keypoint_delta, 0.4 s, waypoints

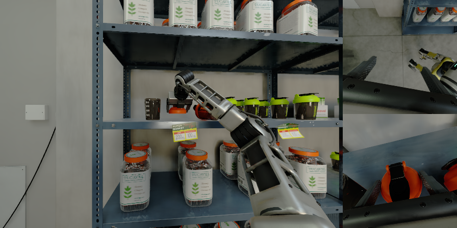R 33 -22 618, -9 54 84, 99 0 11, 93. L -401 -10 -53, 3 93 36, 99 4 -16, 110. Camera 1320, 0 0 100, 100 0 0

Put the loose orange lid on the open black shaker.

R522435477480500479453500510 L500500500
